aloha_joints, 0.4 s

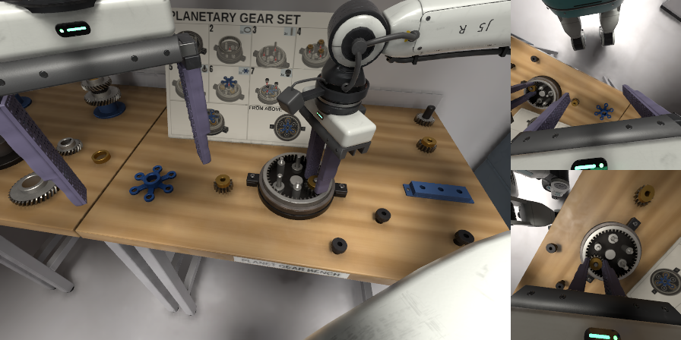R joints -48 118 51 123 -75 80 -29, 370 -285 908, 0 0 -100, 99 -13 0, 30. L joints 124 11 -92 91 123 -94 80, 373 -11 1062, 0 0 -100, 0 100 0, 128. Torso joints 294. Base. Head -27 46. Camera 142 -36 1264, 62 -31 -72, -45 -89 0
[2.162, 0.192, -1.610, 1.586, 2.153, -1.636, 1.403, 1.00, -0.843, 2.052, 0.892, 2.148, -1.314, 1.396, -0.512, 0.24, 0.294, 0.000, 0.000, 0.000, -0.469, 0.807]

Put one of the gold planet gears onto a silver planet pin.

[2.162, 0.191, -1.610, 1.585, 2.153, -1.637, 1.402, 1.00, -0.846, 2.052, 0.889, 2.149, -1.319, 1.391, -0.511, 0.35, 0.294, 0.000, 0.000, 0.000, -0.469, 0.807]
